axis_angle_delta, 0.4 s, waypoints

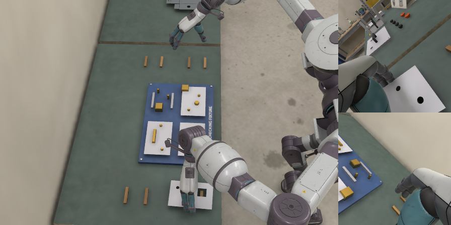R 706 -295 1034, 0 -1 -100, 94 33 0, 119, tips 21 -14 152, 30 129 154, 6 130 155. L 671 397 880, -11 2 -99, -4 -100 -2, 107, tips 22 6 153, 30 -120 154, 6 -122 154. Base. Camera 652 1089 2342, 7 -60 -80, -100 -7 -4

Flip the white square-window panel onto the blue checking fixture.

right position: 0.6 0.3 0.0; rotation: -0.21 -0.78 -0.59 4.0; gripper: 10.3; thumb: 0.0 1.3 0.1; index: 0.0 -1.2 0.1; middle: 0.0 -0.9 0.0
left position: 0.2 -0.4 1.4; rotation: 0.00 0.01 -1.00 2.6; gripper: 9.1; thumb: 0.0 -0.8 0.1; index: 0.0 0.6 0.0; middle: 0.0 0.1 0.0
base: 0.0 0.0 0.0
